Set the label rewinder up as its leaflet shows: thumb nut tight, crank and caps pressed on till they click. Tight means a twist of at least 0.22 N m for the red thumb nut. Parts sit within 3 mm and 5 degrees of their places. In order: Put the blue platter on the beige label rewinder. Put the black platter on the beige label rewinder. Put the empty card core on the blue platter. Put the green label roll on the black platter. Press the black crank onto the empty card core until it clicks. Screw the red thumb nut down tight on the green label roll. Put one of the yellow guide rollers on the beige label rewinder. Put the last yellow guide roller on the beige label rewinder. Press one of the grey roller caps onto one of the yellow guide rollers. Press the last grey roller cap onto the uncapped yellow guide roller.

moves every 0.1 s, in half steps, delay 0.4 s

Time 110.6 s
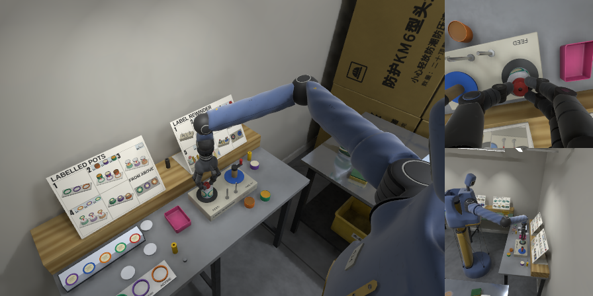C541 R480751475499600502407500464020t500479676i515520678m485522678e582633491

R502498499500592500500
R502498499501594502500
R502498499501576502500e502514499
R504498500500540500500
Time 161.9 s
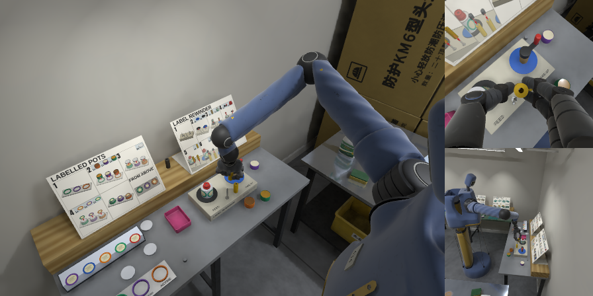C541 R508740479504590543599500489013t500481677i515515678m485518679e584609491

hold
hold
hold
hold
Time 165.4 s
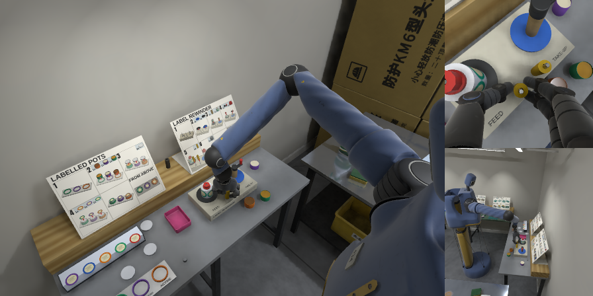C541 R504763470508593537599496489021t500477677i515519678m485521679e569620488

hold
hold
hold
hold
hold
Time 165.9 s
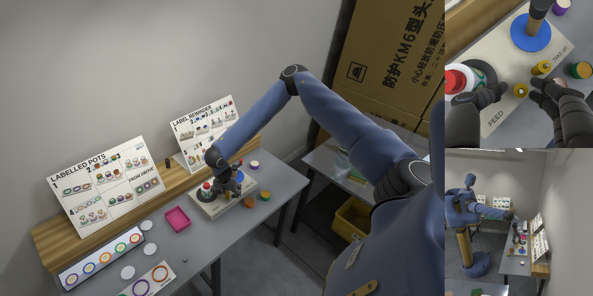C541 R504763470508593537599496489042t500467677i515531678m485531679e569620488

R503494496
R501482493
R498462488
R497434481
R497408481497498499500
R500394491496494500500e542444507
R504388507494490501500e558440507
R506386520493488499500
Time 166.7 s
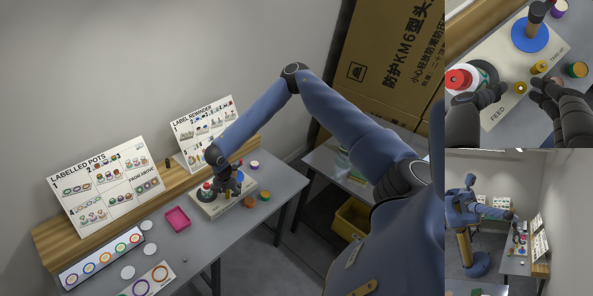C541 R504758469507593537599496489042t500467677i515531678m485531679e570618488

R508388528493488499500
R511400542491488500500
R515416562491486500500e596480510
R519446583491486500500e593496509
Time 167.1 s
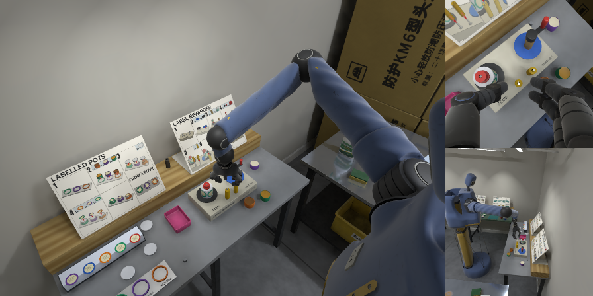C541 R504735468505594534600497495042t500467677i515532678m485531679e579606489

R524486596491486500500e584518510
R526520600493486499500e571536510
R525540598494484501500e563536507
R524552592492484502500
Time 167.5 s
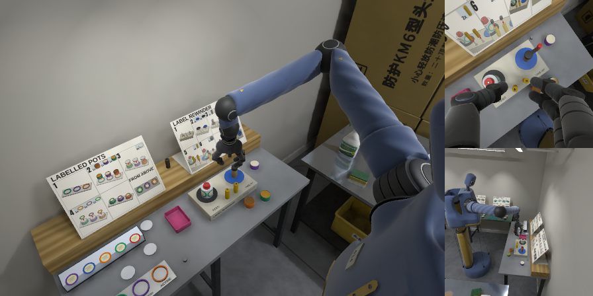C541 R507716480501596528600497506042t500467677i515532678m485531679e598598491

R524558587492486502500
R523564585494486501500
R520568580494484501500
R519574574493486499500e493532504
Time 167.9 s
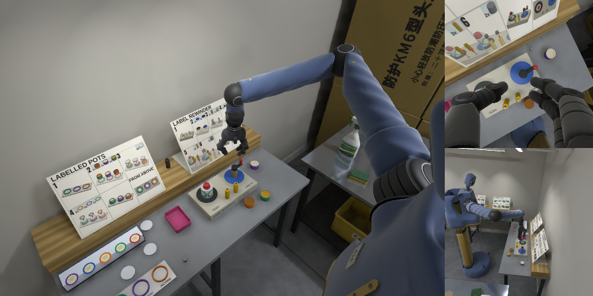C541 R512722502499598521598498517042t500467677i515532678m485531679e613603493

R519580569493486499500e481526503
R518586563496486500500
R517590557496488500500
R514586547496490500500
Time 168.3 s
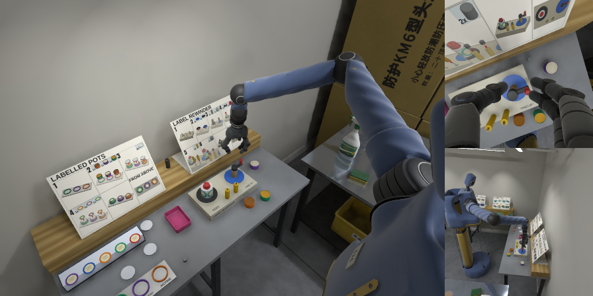C541 R516736520497599514596499528042t500467677i515532678m485531679e619611494

R508574536498492501500e477560503
R507556526499494503500e492566502
R508540516e496550500
R506524508
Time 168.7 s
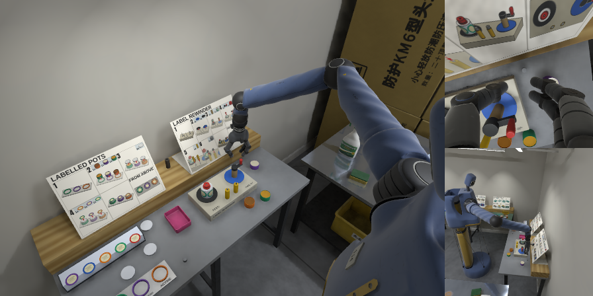C541 R519756534498600508593499538042t500467677i515532678m485531679e613617494

R503514501
R500504500502500499500
hold
hold
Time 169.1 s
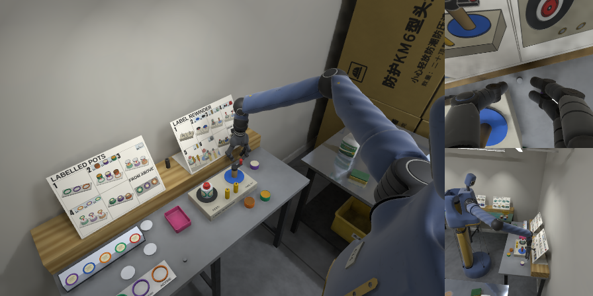C541 R521768540497600506591500541042t500467677i515532678m485531679e611627495

hold
hold
R500516496t500506500i500495500m500494500
R499534494501500497500
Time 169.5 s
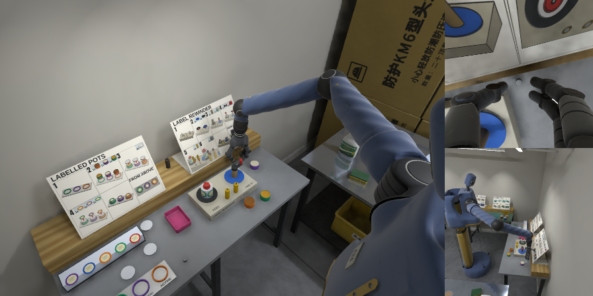C541 R521769541497600506591500541042t500467677i515532678m485531679e610629495

R499540494503500496500i500495500
R497536495t500506498i500496499m500495498
R503526496502500499500t500501500i500499500m500499500
R503514496
R502508495m500501500
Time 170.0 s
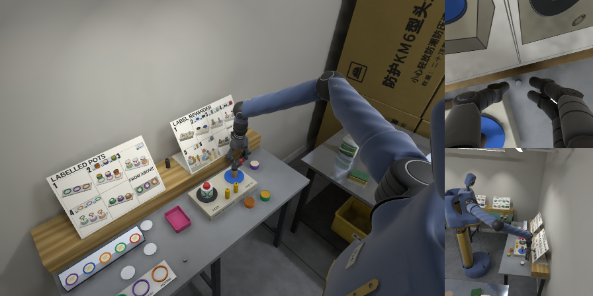C541 R521774540498600506591499541034t500471677i515528678m485527679e607631495

R500506496t500499500
hold
Rm500501500
R501502497
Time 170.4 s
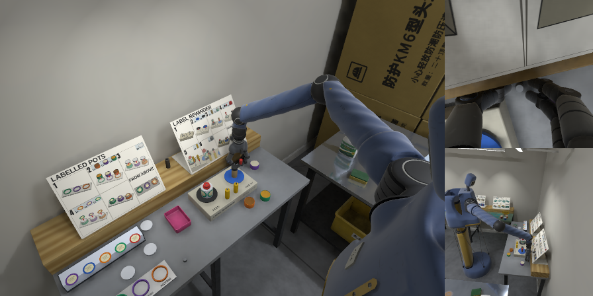C541 R521780540500600507591497541029t500474677i515526678m485525678e605634494

Rt500497501
Rt500502501i500496500m500497501
R501500497t500503501i500495500m500496501
Rt500504500i500495500
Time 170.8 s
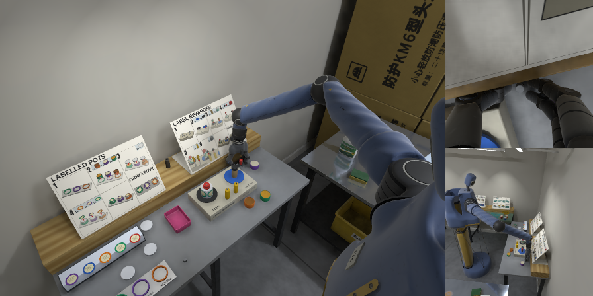C541 R521781540499600507591498541029t500475676i515526678m485525678e604634494

Rt500506500i500495500m500494500
Rt500506500i500495500m500493499
Rt500505500i500495500
Rt500506500i500495500m500493499
Rt500505500i500495500m500495500
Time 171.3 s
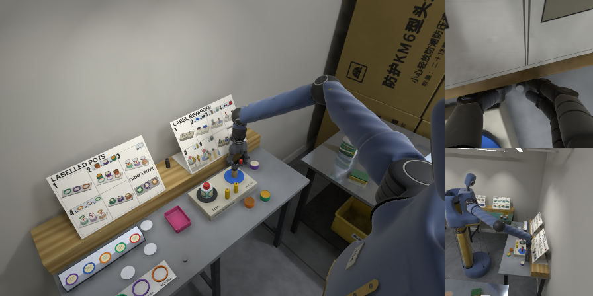C541 R521781540499600507591498541026t500475677i515522678m485525679e604634494

Rt500505500i500495500m500495500
R506500499t500506500i500495500m500495500
R506496499t500501500i500495500m500499500
R504488498t500503499i500499500m500498500
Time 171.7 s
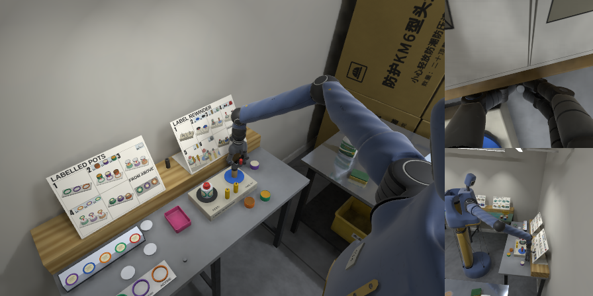C541 R520781540499600507591498541014t500482677i515517678m485519678e604634494

R502470495t500506497i500498498m500496498
R500446491t500508497i500497498m500494498
R500424487i500496498m500494497
R499408480500502500500m500493498
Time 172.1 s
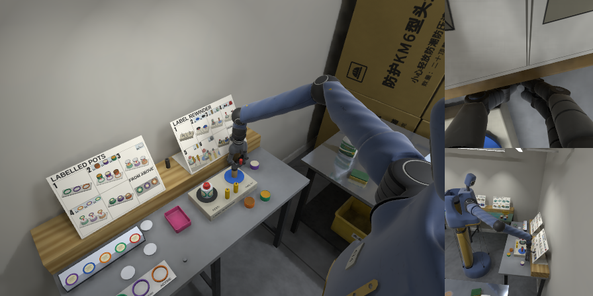C541 R520781540499600507591498541006t500484678i515511679m485515679e605634494

R499402476499504498500e516462500
R498400474499504498500e513460500
R494400467499504498500
R495406457499504498500
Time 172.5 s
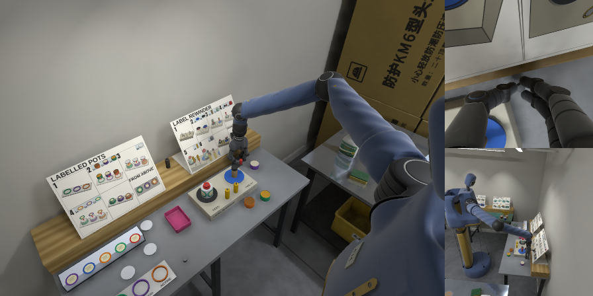C541 R521773539499600508591498541004t500486677i515510678m485515679e609629495

R495416439499504498500
R491430423498506496500
R489456411
R488478400497504499500e493492499
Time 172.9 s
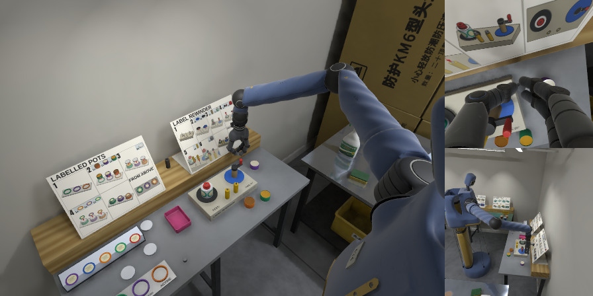C541 R520750533499600508592498538003t500487677i515509677m485515679e616621495

R488500397497504499500i500499500m500492497
R489514399499504498500
R490532408499504498500
R492544421497504499500t500503498i500501500m500494497
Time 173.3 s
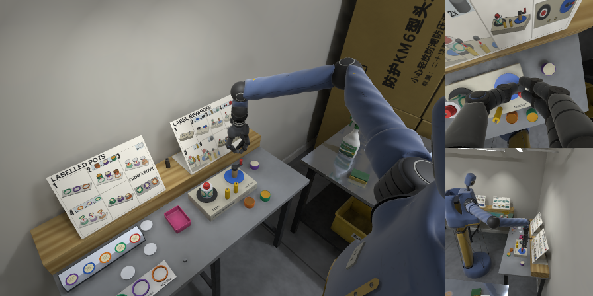C541 R518736518500600508593497535003t500487677i515509677m485515679e620617494

R494544442
R498534462t500504498m500493497e482510500
R500518479t500504499m500494498
hold
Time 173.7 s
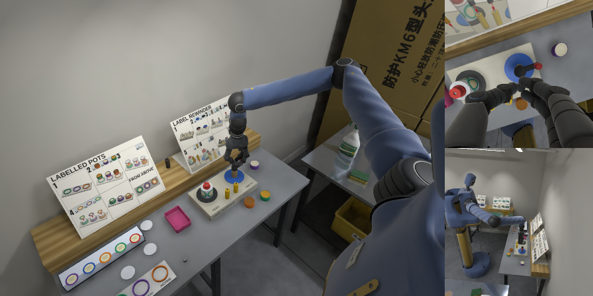C541 R516739498500600508595497532003t500487677i515509677m485515679e617617494

hold
hold
hold
hold
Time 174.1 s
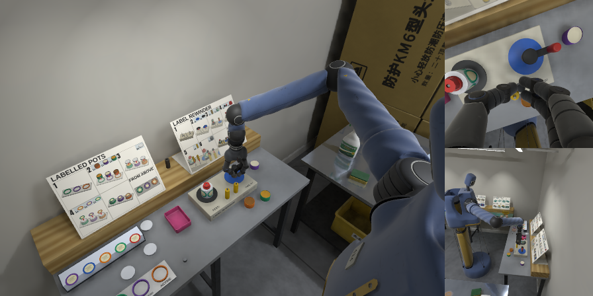C541 R515747489501600507595497531003t500486676i515509677m485515678e613619495

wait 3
R500498479508500494500
R498498462515500490500
R496500454516500487500
R500502462514500488500
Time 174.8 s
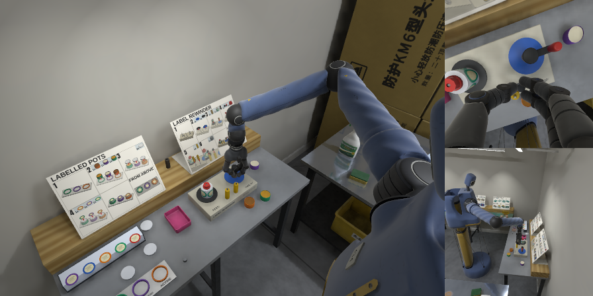C541 R515747489501600507595497532003t500487677i515509677m485515678e613619495

R500504470510500490500m500493497
R500508479508500494500
R502510487
R502512495m500494498
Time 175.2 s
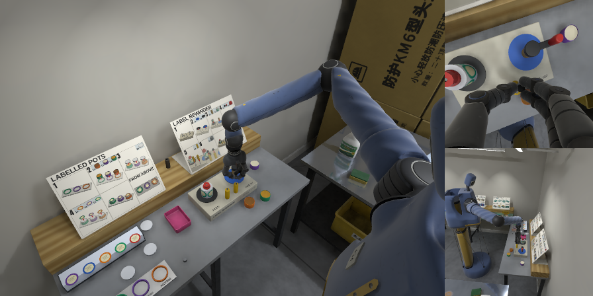C541 R514747483506599515594489531003t500487677i515509677m485515678e604618494

R501512497
R500512496
R501508497
hold
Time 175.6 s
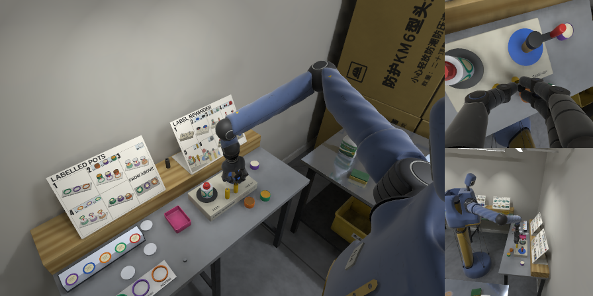C541 R515749479511597521594483530003t500487677i515509677m485514678e597619494

R501498497
Rm500493497
Rm500495498
Rt500501499m500498499
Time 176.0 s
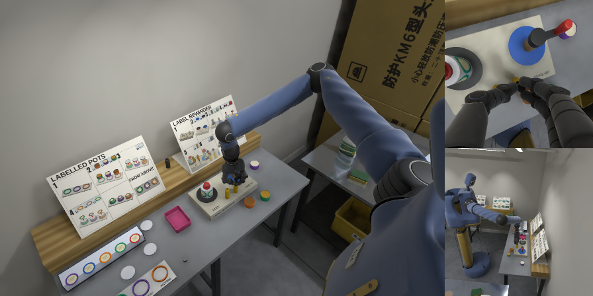C541 R515752479511597520594483530003t500487677i515509677m485515678e595620494

Rt500499500i500501500m500501500
Rt500498500i500502500m500502500
Rt500496500i500504500m500503500
Rt500496500i500505500m500504500
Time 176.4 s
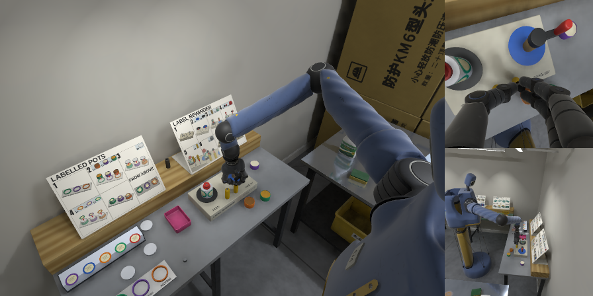C541 R515752479511597521594483530003t500487677i515509677m485514678e595620494

Ri500505501m500504500
Ri500504501
R501494497t500499500i500503501m500499500
R502488499491502505500t500499500m500498500
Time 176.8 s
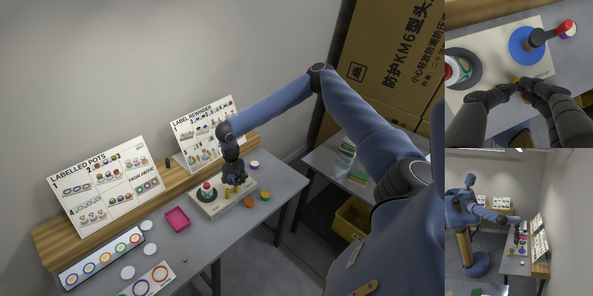C541 R515752479511597520594483530007t500484677i515510677m485517678e595620494

R503482501481502510500i500502500
R506480503473502517500i500502500
R507484505471502518500e588506503
R504488503482500512500
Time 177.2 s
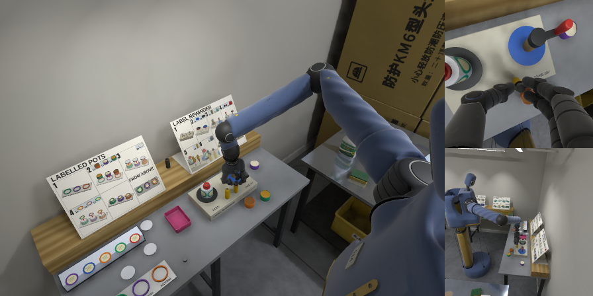C541 R515752479511597520594483530014t500481677i515516678m485520678e596620494

hold
R497496495498500501500
hold
Rt500504500i500496500m500496500
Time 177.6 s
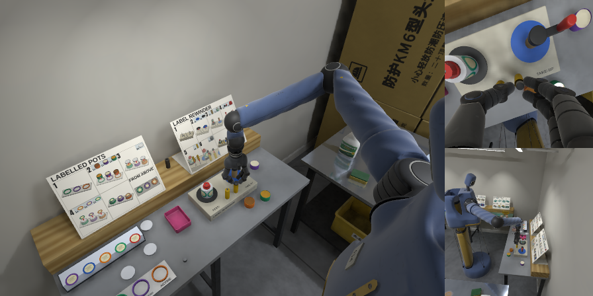C541 R515750480502600503595497530015t500481677i515518678m485518678e611621495

R504496498t500505500m500495500
Rt500505500i500496500m500495500
Rt500505500i500496500m500495500
Rt500505500i500496500m500495500
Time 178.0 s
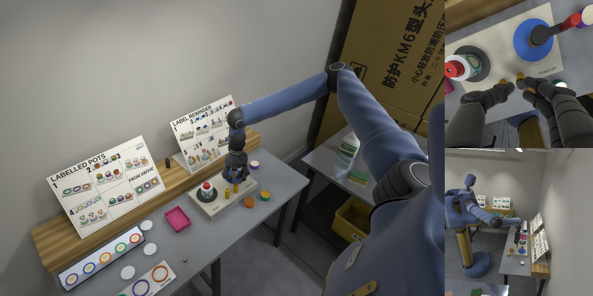C541 R515749480500600500595500531015t500481677i515518678m485518678e613621495

Rt500505500i500496500m500495500
R501498497t500504500i500495500m500495500
R501504497t500501500i500499500m500499500
R501512497t500507497i500496498m500495498
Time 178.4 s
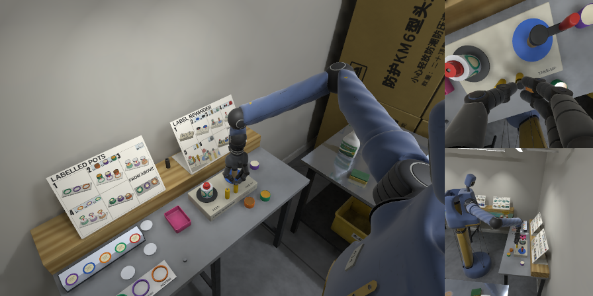C541 R515749480500600500595500531004t500486677i515513678m485513678e614621495

R501520497t500515492i500489495m500489495
R500524500t500522488i500483492m500483493
R500520500t500522488i500483492m500482492
R503516501m500483492
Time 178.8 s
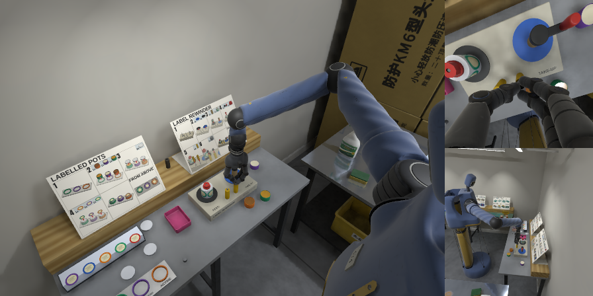C541 R515750480500600500595500531000t500491677i515509678m485507678e614621495

R505506502
R505496502
R505490502
R503486501
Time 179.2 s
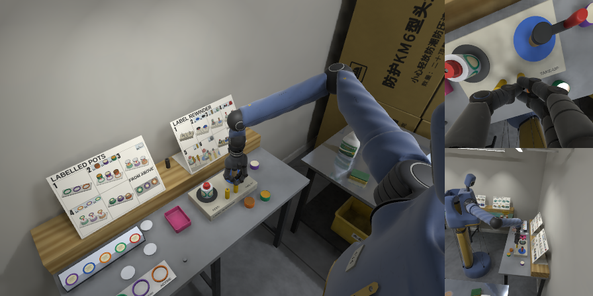C541 R514751479500600500595500531000t500496674i515505676m485505676e613622495

R502486499
hold
hold
hold
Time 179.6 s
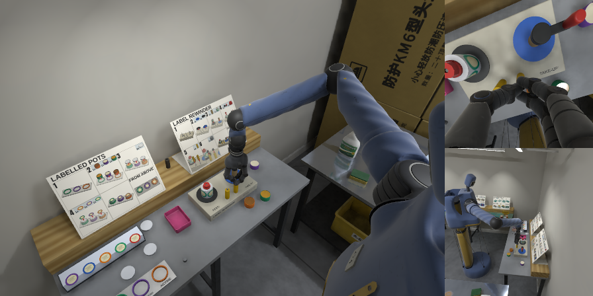C541 R515751480500600499595500531000t500496674i515505676m485504676e614622495

Rt500519489i500486493
Rt500512493i500492496m500491495
Rt500496499i500504500m500504499
Rt500485502i500512502m500512502
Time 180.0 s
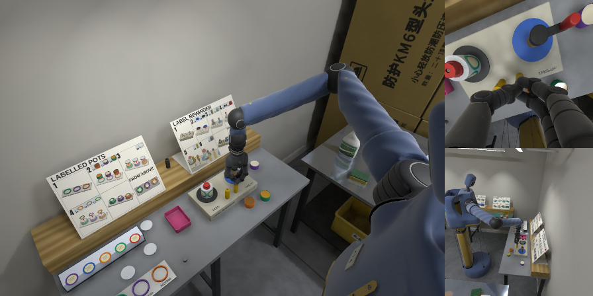C541 R515749480500600500595500531000t500497674i515505676m485504676e614622495

Rt500485503i500512502m500513502
hold
Rt500496501
Rm500501500
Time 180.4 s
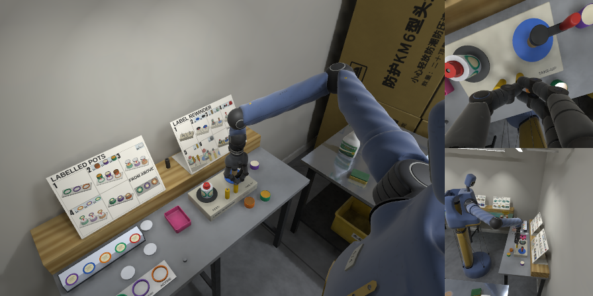C541 R515749480500600500595500531000t500494674i515507676m485506676e614622495

R501500497
R501512497
R501522497
R501516497
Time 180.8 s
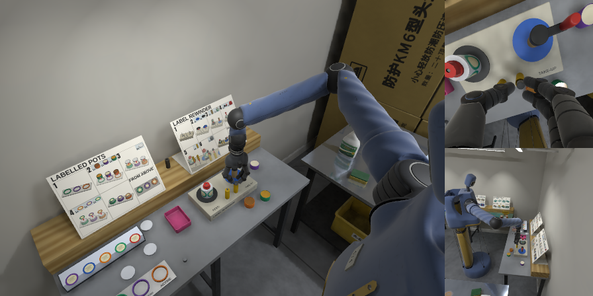C541 R515749480500600500595500531015t500481677i515518678m485518678e614622495

hold
hold
hold
Rt500506500i500495500m500495500
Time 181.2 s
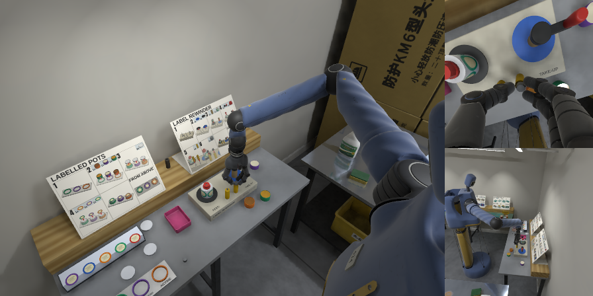C541 R515753480500600500595500531015t500481677i515518678m485518678e613623495

hold
Rt500506500i500495500m500495500
Rt500500499i500495500m500501500
Rt500500499i500494500m500501499
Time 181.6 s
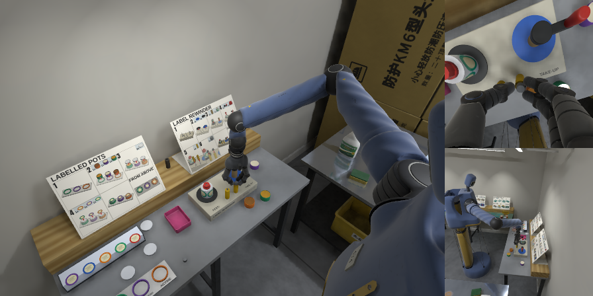C541 R515753480500600500595500531014t500481677i515518678m485518678e613623495

Ri500494499
Rt500504499i500499499m500496499
Rt500507498i500498498m500494499
Rt500506498i500499499m500495499
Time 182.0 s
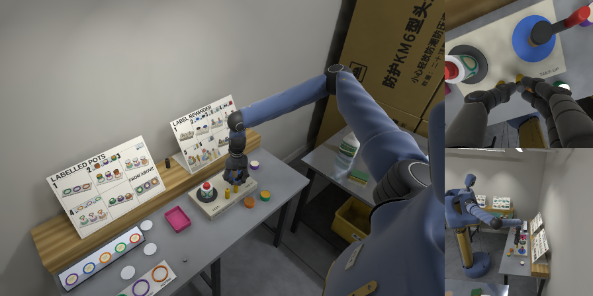C541 R515753480500600500595500531008t500484677i515512679m485516679e613623495

Ri500498499
R501496497t500504499
R501494497m500496499
R501492497
R501488497i500499499
R501486497
R501484497t500504498i500499499
R501486497i500498500
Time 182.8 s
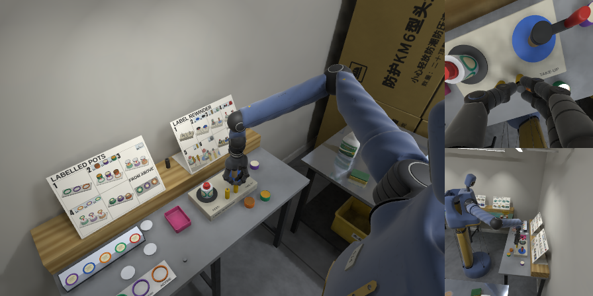C541 R515753480500600500595500531006t500485677i515511678m485516678e613623495

R501490497
Ri500499500
Rt500500502i500498501m500498501
Rt500502502i500498501m500496501
